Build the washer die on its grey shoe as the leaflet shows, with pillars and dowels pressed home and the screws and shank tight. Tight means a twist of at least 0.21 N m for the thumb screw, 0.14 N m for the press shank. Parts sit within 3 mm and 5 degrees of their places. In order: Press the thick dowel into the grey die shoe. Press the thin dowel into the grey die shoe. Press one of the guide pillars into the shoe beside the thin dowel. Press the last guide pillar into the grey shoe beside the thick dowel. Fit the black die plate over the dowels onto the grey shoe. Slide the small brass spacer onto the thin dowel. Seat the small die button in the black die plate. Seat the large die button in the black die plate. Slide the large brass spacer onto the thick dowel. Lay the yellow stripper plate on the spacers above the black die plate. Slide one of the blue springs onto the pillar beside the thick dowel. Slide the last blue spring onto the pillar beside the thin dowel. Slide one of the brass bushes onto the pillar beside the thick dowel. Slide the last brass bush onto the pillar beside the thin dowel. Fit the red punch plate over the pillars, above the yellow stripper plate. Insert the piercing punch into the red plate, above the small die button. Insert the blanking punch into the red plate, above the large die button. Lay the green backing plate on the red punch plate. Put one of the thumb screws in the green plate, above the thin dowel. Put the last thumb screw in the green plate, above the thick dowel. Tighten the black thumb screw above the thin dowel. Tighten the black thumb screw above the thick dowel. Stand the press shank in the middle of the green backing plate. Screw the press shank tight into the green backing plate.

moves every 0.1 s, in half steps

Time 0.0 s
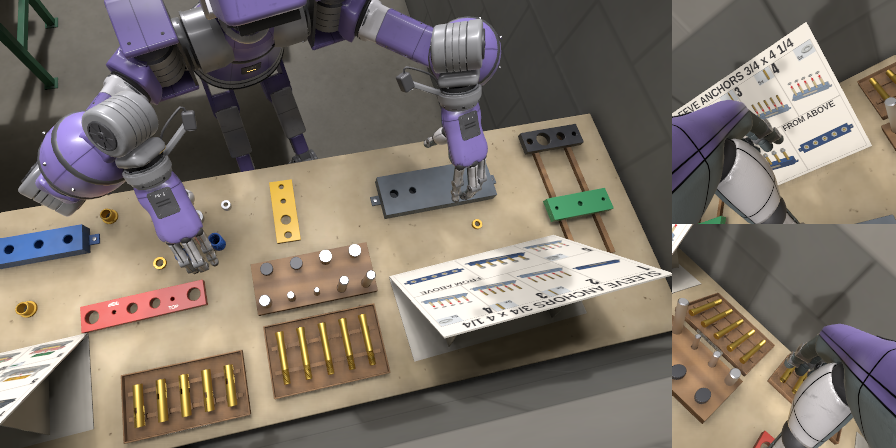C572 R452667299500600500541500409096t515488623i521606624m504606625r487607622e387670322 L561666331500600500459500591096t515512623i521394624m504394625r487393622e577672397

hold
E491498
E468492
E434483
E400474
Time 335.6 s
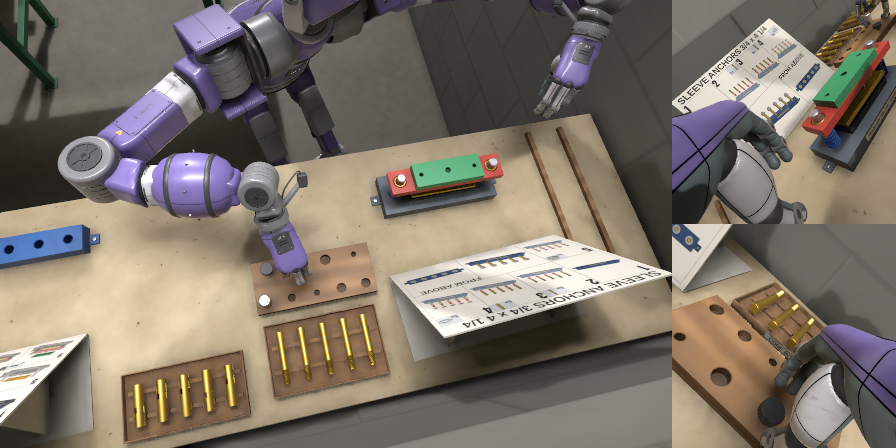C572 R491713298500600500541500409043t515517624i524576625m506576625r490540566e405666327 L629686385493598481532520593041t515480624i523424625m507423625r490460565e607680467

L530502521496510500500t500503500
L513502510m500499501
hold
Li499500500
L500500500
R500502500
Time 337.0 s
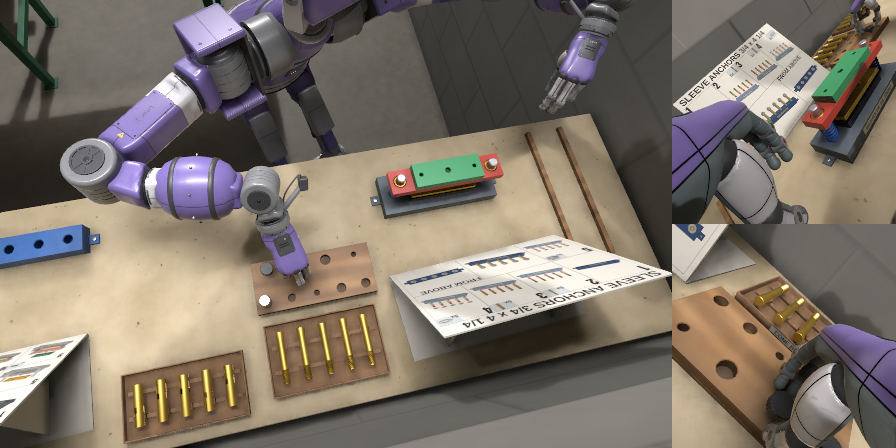C572 R491718298499600500541500409037t515521624i524573625m506573625r490540566e405667327 L631686386493598480535521591046t515484624i523422625m507423626r490460566e607680467

Rt500502500i500497500m500497500
Rt500508500i500492500m500492500
Rt500511500i500488500m500488500
Rt500511500i500490500m500490500
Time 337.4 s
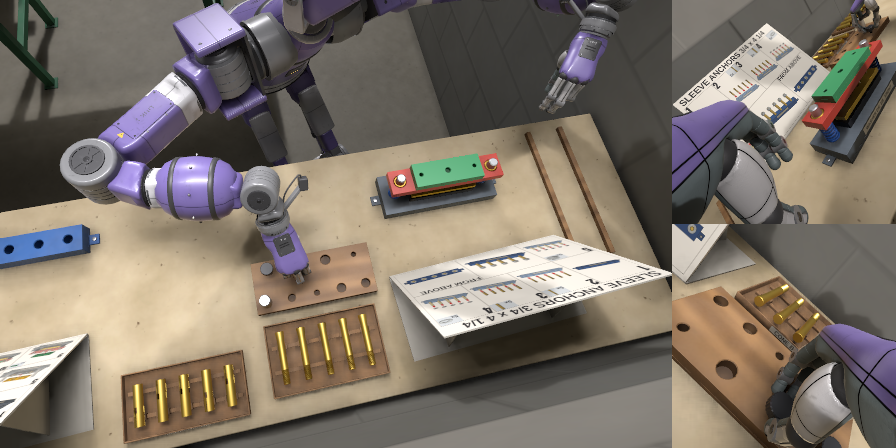C572 R491717298499600499541500409022t515527625i524564626m506565626r490540566e405667327 L631686386493598480535521591046t515484624i523422625m507423626r490460566e607680467

Rt500499500i500499500m500499500
R500502500t500504499i499499499m500499499
Rt501509497i499497498m500497497r500500497
Rt501512496i499495498m500495497
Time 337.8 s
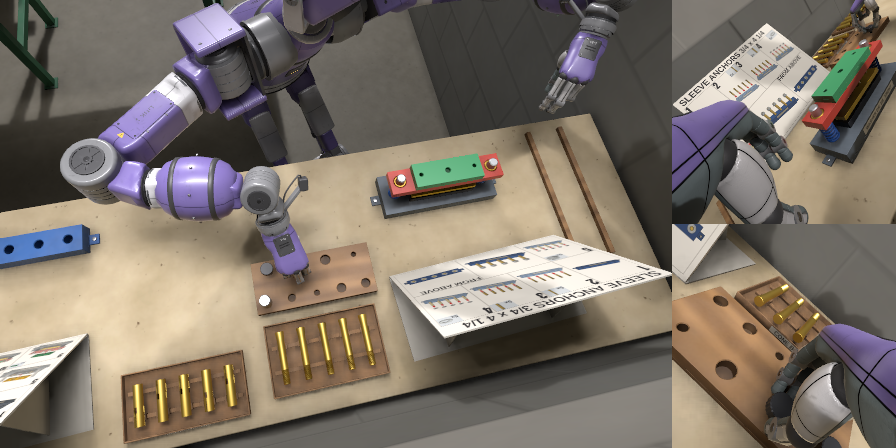C572 R491718298499600500541500409021t515528624i524564625m506565625r490540564e405667327 L631686386493598480535521591046t515484624i523422625m507423626r490460566e607680467

Rt501510497m500495498r500500497
Rt501511498i499494499m500494499r500500497
hold
Rm500494498r500500497
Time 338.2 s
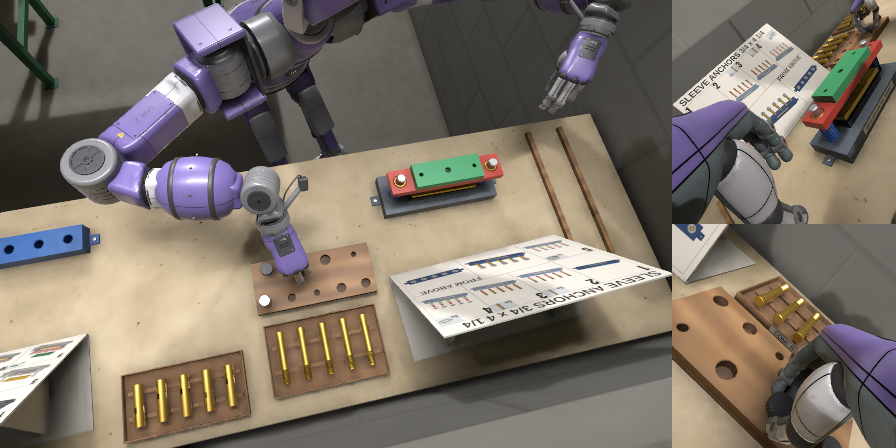C572 R491718298499600499541500409021t515528624i524564626m506564626r490540561e405667327 L631686386493598480535521591046t515484624i523422625m507423626r490460566e607680467

hold
R500498500t501511497i499494498r500501497
R500490500
R500480500
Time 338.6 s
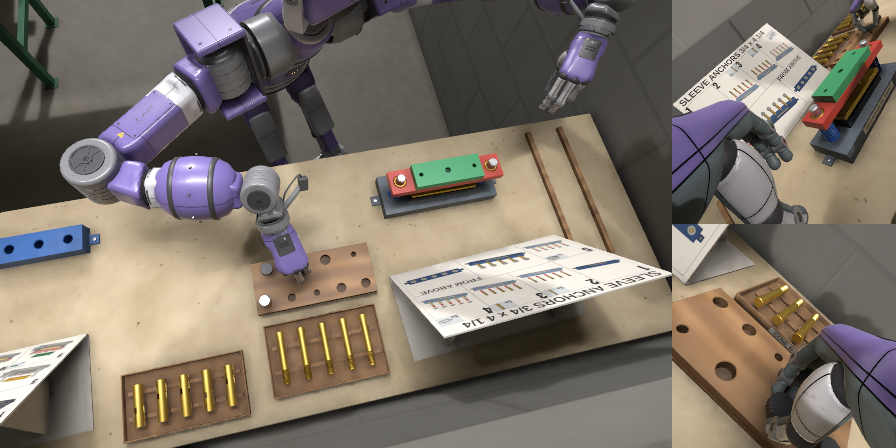C572 R491716298500600500541500409021t515528624i524564625m506564625r490541557e405667327 L631686386493598480535521591046t515484624i523422625m507423626r490460566e607680467

R500472500r500501499
R500470500
R500462500e503482501
R500456500r500501499
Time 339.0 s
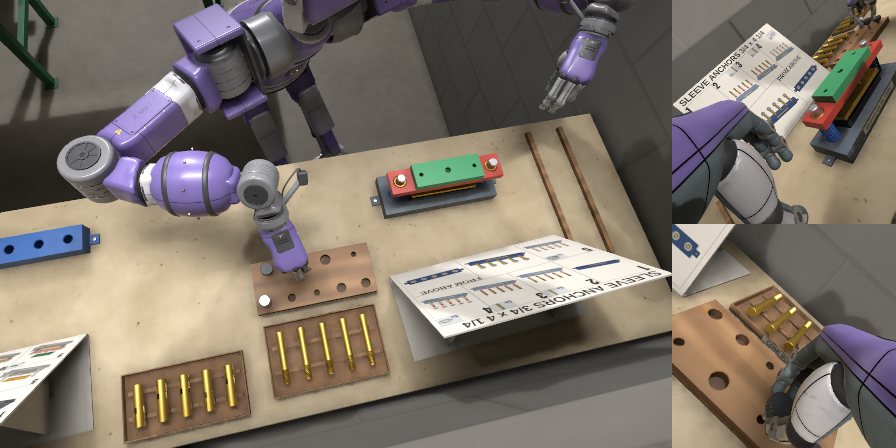C572 R491711298500600500541500409021t515528624i524564625m506564625r490542557e405665327 L631686386493598480535521591046t515484624i523422625m507423626r490460566e607680467

R503444501
R508438503
R524438512501496502500
R543450522501490502500
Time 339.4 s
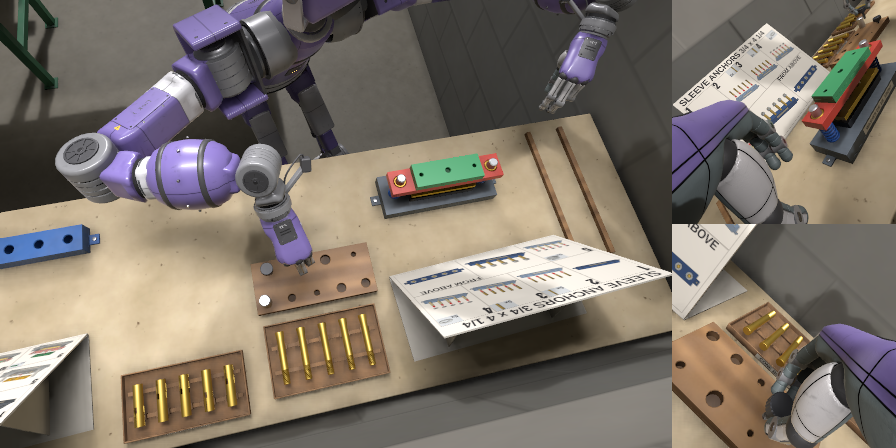C572 R495697300499600500543500410021t515528624i524564625m506564625r490543556e408661326 L631686386493598480535521591046t515484624i523422625m507423626r490460566e607679467

R568460531500486500500
R583466536500484500500e569456469
R591468540500482500500e577452472
R593466541500480500500e580456475
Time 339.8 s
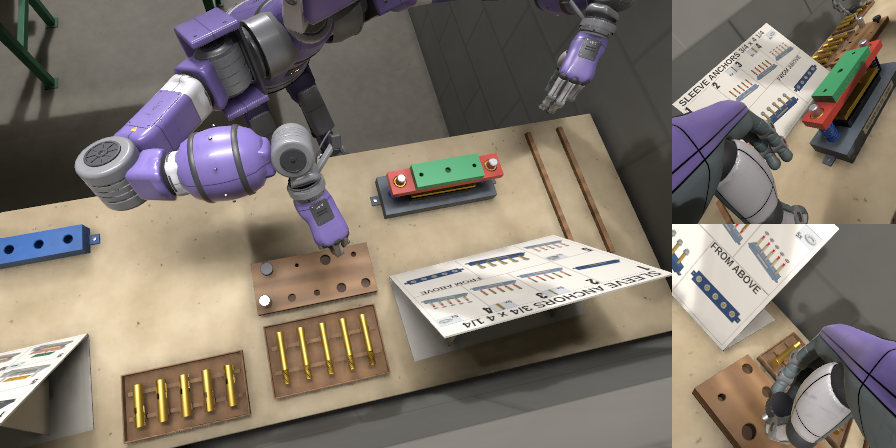C572 R511690307499600499554500416021t515528624i524564625m506564625r490543556e421652320 L632686386493598480535521591046t515484624i523422625m507423626r490460566e607680467

R591468542502482499500e583462481
R589470542502482499500e582464485 Le501496502
R587472541499482498500e580468490
R589468542499480498500e584468495
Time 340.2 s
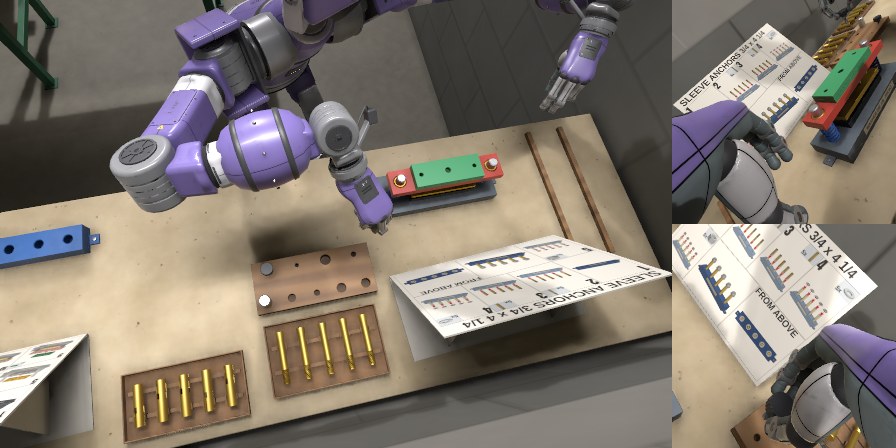C572 R530684316499600500564500423021t515528624i524564625m506564625r490543556e439645316 L632686386493598480535521591046t515484624i523422625m507423626r490460566e607679467

R590474544500480500500e584474500
R590476544500478500500e585478503
R584482545499478498500e578484506
R582488550501478497500e576486509
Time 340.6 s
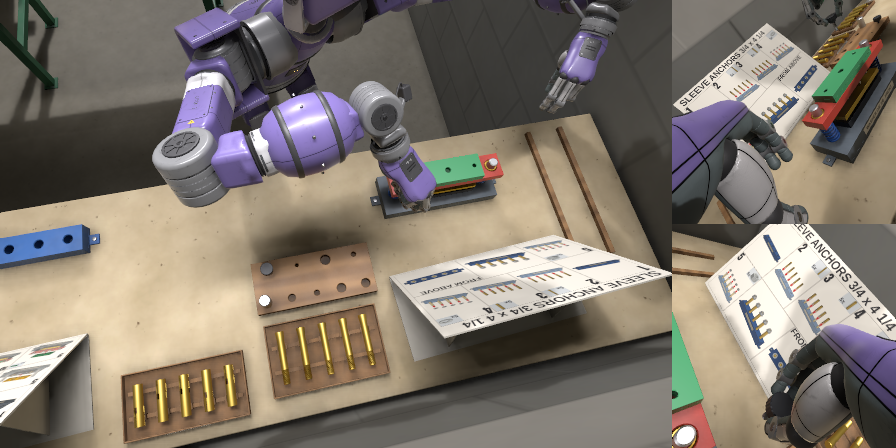C572 R548679325499600500575501434021t515528624i524564625m506564625r490543556e456640317 L632686386493598480535521591046t515484624i523422625m507423626r490460566e607679467

R582496550502478499500
R583498549499476498500
R581502548499474498500
R580504550499474498500
